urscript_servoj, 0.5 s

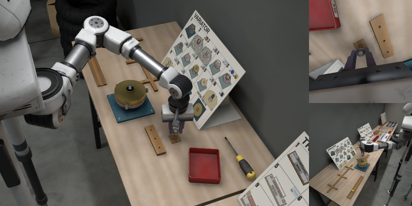R joints -56 97 100 117 88 78 -134, 676 -10 889, 0 0 -100, -96 27 0, 27. Torso joints 669. Base. Camera 248 -831 1982, 26 64 -72, 93 -36 3
servoj([-0.9762, 1.6944, 1.7471, 2.0383, 1.5390, 1.3593, -2.3462])
rq_move(193)
set_torso([0.669])
set_base([0.000, 0.000, 0.0000])

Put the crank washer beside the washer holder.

servoj([-0.9676, 1.6740, 1.7791, 2.0355, 1.5721, 1.3387, -2.3566])
rq_move(255)
